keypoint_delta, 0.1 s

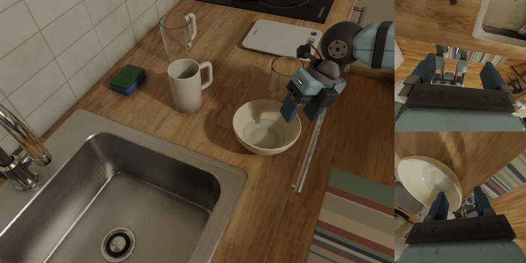R 194 498 450, -29 95 -9, 91 30 27, 55. L -201 255 -122, 0 100 0, 45 0 89, 94. Camera 1486, -5 77 63, 100 7 0

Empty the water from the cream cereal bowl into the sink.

R493522498500500500500500500 L500500500
